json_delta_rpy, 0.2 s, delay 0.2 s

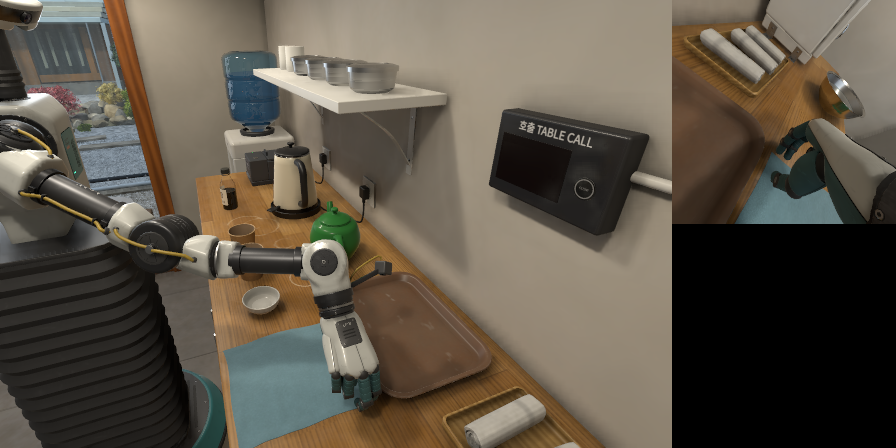R 536 -632 27, -1 1 -100, 2 -100 -1, 24, tips 15 27 125, 24 66 125, 6 66 125, -10 40 66, -21 39 59. Camera 357 -1011 555, 32 83 -46, 93 -36 -1

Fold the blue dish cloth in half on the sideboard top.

{"arm": {"position": {"x": -0.4, "y": 0.3, "z": 0.3}}}
